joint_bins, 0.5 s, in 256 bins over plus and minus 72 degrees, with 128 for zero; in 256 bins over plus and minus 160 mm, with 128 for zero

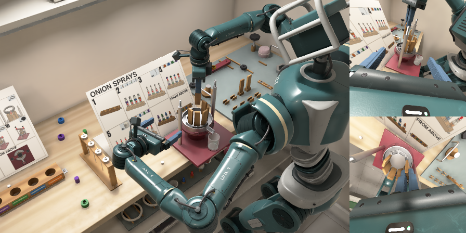R joints 111 -11 -95 72 -69 88 36, 398 142 217, 3 0 -100, 72 -69 2, 7. L joints 132 113 -131 104 -28 80 -85, 327 362 203, 25 -95 -21, -97 -25 0, 109. Torso joints 395. Base. Camera -398 887 1057, 58 -46 -67, -64 -77 -3

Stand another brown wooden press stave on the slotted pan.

123 127 124 130 125 123 130 11 128 128 128 128 128 128 128 252 128 128 128 128
